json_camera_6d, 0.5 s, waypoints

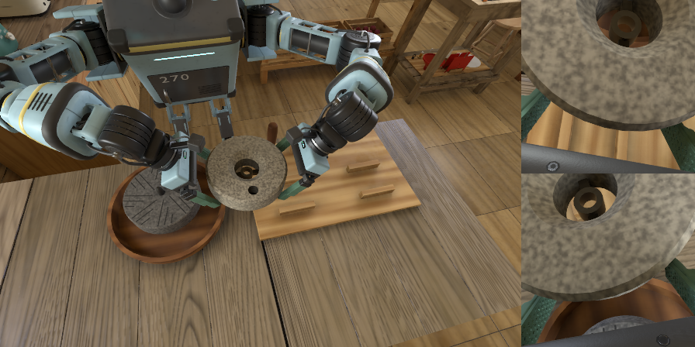R -110 14 571, 54 39 75, 14 83 -53, 110. L 44 -1 592, -60 50 63, -14 -84 53, 110. Base. Camera 634, 3 -54 -84
{"right": {"position": [-0.110, 0.014, 0.571], "rotation": [0.833, -0.389, -0.395, 0.136, 0.834, -0.534], "gripper": 0.110}, "left": {"position": [0.044, -0.001, 0.592], "rotation": [-0.790, -0.228, -0.569, -0.142, -0.835, 0.532], "gripper": 0.110}, "base": [0.000, 0.000, 0.000]}

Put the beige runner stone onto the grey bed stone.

{"right": {"position": [-0.138, 0.011, 0.564], "rotation": [0.815, -0.401, -0.419, 0.132, 0.831, -0.540], "gripper": 0.110}, "left": {"position": [-0.006, -0.001, 0.581], "rotation": [-0.773, -0.251, -0.583, -0.135, -0.832, 0.538], "gripper": 0.110}, "base": [0.000, 0.000, 0.000]}
